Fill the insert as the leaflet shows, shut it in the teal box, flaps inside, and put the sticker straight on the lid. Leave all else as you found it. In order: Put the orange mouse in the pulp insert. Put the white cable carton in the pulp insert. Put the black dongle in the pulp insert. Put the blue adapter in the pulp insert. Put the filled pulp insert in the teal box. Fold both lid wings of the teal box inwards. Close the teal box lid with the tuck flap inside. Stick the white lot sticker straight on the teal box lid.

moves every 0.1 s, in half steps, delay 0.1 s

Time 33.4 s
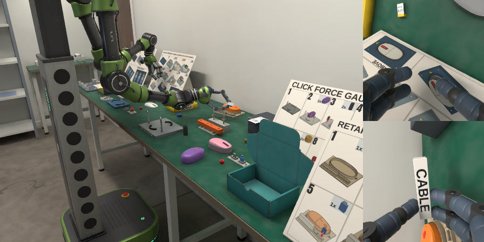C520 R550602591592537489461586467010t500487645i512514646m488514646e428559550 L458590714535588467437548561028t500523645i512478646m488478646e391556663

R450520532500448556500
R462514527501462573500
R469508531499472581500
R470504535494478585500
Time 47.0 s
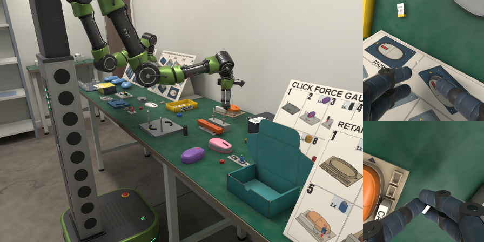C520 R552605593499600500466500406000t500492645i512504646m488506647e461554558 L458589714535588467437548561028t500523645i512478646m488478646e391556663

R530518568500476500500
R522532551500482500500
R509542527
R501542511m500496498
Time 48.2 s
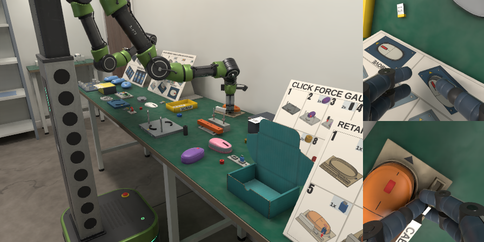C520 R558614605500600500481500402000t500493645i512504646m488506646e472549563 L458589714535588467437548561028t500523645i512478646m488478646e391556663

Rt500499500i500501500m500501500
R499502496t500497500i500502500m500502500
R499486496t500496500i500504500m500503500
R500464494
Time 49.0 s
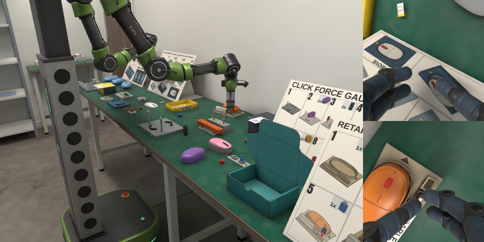C520 R558607602500600500481500402003t500489645i512508646m488510646e471550562 L458590714535588467437548561028t500523645i512478646m488478646e391556663

R510466368498514501500m500501500
R507474359498514501500
R501474357498514501500i500501500
R495476356498514499500
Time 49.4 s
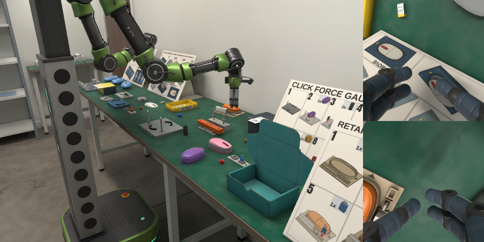C520 R560601582499600500474500404006t500488646i512511647m488511646e469551556 L458589714535588467437548561028t500523645i512478646m488478646e391556663

R489480354498514499500
R485486355498514499500
R483488355498516501500
R481490354499516502500
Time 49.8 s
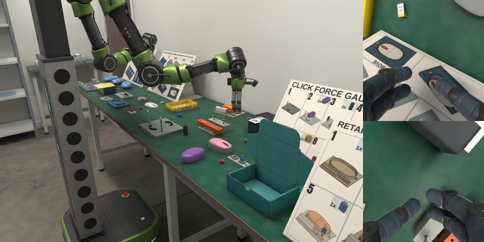C520 R558597558499600499466499406006t500488646i512511647m488511647e467552549 L458589714535588467437548561028t500523645i512478646m488478646e391556663

R476494355499516502500
R475498355500516500500
R472500356498516499500
R472502356498514499500
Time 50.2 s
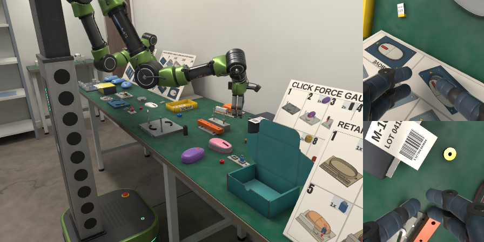C520 R555596534499600500457499410006t500488646i512511647m488511647e465552542 L458589714535588467437548561028t500523645i512478646m488478646e391556663

R470504357500514500500
R467506359500516500500
R467508359500516500500
R467506361500516500500
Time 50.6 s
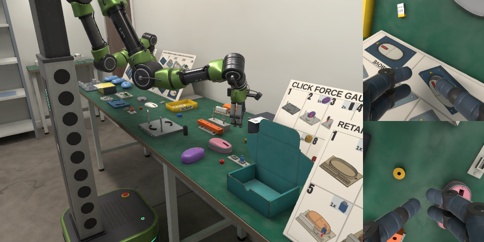C520 R550597511499600500450500413006t500488646i512511647m488511647e465551534 L458589714535588467437548561028t500523645i512478646m488478646e391556663

R470502370500514500500
R473502385498512499500
R479500409498510499500
R484498436
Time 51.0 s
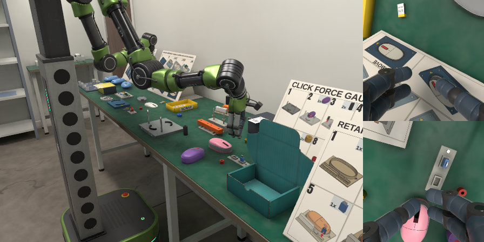C520 R545598489499600501443500418006t500488646i512511647m488511647e466548525 L458589714535588467437548561028t500523645i512478646m488478646e391556663

R491496463
hold
hold
hold
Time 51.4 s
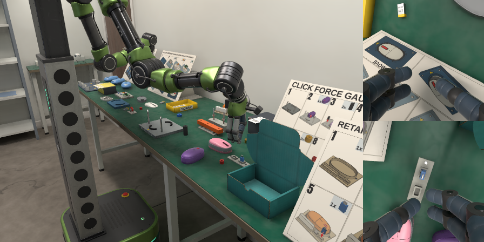C520 R544599481499600500441500420006t500488646i512511647m488511647e467547521 L458589714535588467437548561028t500523645i512478646m488478646e391556663

hold
R503510497t500492500i500508500m500508500
R510522492501502498500t500490500i500510500m500510500
R518540488t500491500
R520554487
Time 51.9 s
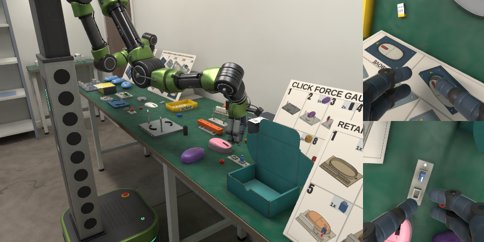C520 R544600480499600500440500420018t500482646i512517647m488517646e467546521 L458589714535588467437548561028t500523645i512478646m488478646e391556663

R515560490
R508556492
R503548497
R499538498
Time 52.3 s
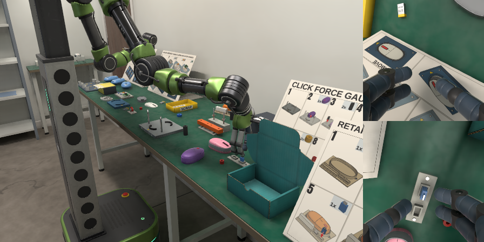C520 R547610478499600501440500420027t500477646i512521647m488521647e471543518 L458589714535588467437548561028t500523645i512478646m488478646e391556663

R498522499
hold
R498502501
hold
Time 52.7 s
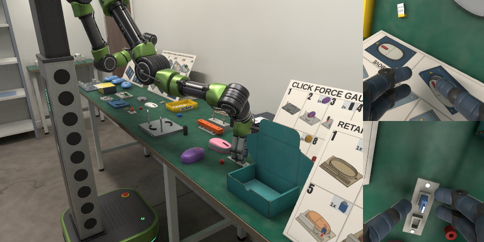C520 R548614478500600501440500420027t500477646i512521647m488521647e471543517 L458589714535588467437548561028t500523645i512478646m488478646e391556663

hold
hold
Rt500505500i500495500m500495500
hold
Rt500505500i500495500m500495500
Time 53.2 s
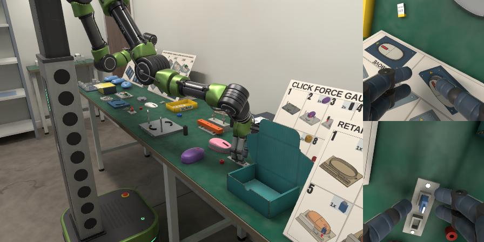C520 R548615478500600501440500420026t500477646i512521647m488521647e471543517 L458589714535588467437548561028t500523645i512478646m488478646e391556663

Rt500506500i500495500m500495500
Rt500505500i500495500m500495500
Rt500506500i500495500m500495500
Rt500506500i500495500m500495500
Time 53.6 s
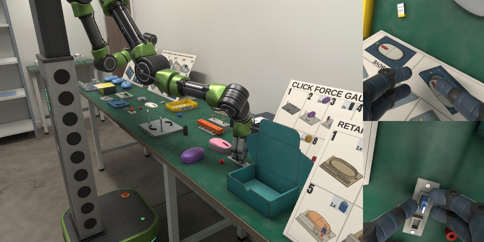C520 R548615478500600501440500420012t500485646i512514647m488514647e471543518 L458589714535588467437548561028t500523645i512478646m488478646e391556663

Rt500506500i500495500m500495500
Rt500506500i500495500m500495500
Rt500501500i500494500m500499500
R498490499t500503498i500498499m500497498
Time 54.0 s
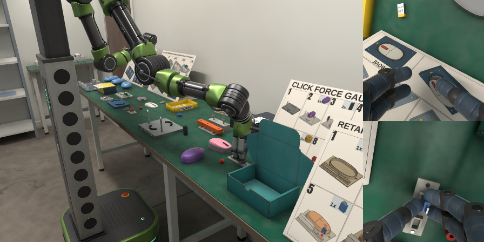C520 R548615478500600501440500420002t500491646i512509647m488510647e471543518 L458589714535588467437548561028t500523645i512478646m488478646e391556663

R498478499t500506496i500498498m500494497
R499458504t500506497m500495498
R499440512t500504499i500500499m500496499
R502436538499498502500
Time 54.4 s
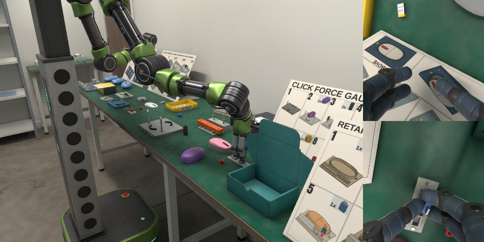C520 R548612478500600500440500420000t500492645i512507646m488509647e471543518 L458589714535588467437548561028t500523645i512478646m488478646e391556663

R505446574i500499500
R509462606501496502500t500504498m500495498
R512470625501496502500t500505498i500497500m500494498
R510472633501494502500i500497499
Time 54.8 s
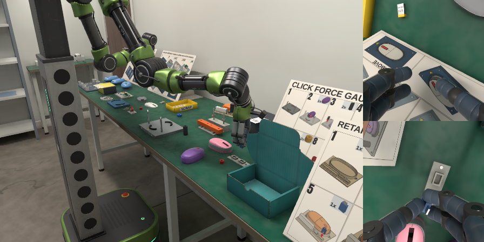C520 R549603487499600500441500419000t500492646i512508646m488510647e469547524 L458589714535588467437548561028t500523645i512478646m488478646e391556663

R509472637
R507472636501496502500
R508474634501496502500
R510476635501494502500
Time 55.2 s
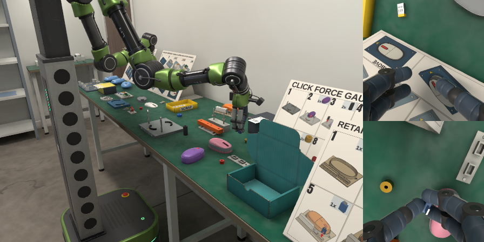C520 R551599509498600500443499418000t500492645i512507646m488510647e466551534 L458589714535588467437548561028t500523645i512478646m488478646e391556663

R512480636502494501500
R514482634502494501500
R514486634502494501500
R515492637502492501500
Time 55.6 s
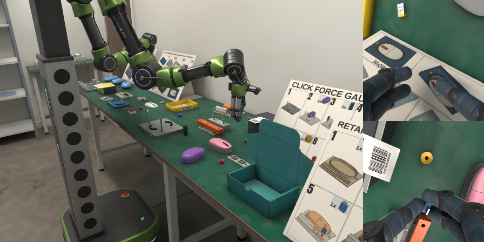C520 R554596531497600500446498416000t500492645i512507646m488510647e464552541 L458589714535588467437548561028t500523645i512478646m488478646e391556663

R515498637502492499500
R512506636501492498500
R505512636501494496500
R493520635501494496500
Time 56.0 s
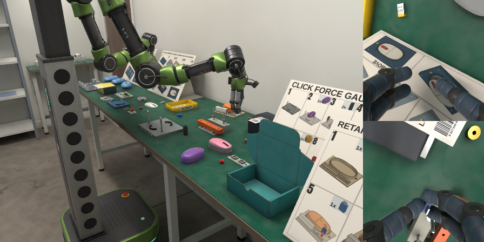C520 R557595554496600500449499414000t500492645i512507646m488510647e465553548 L458589714535588467437548561028t500523645i512478646m488478646e391556663

R482526632501494496500
R468528622501494496500i500499500m500493497
R460528605
R458524582
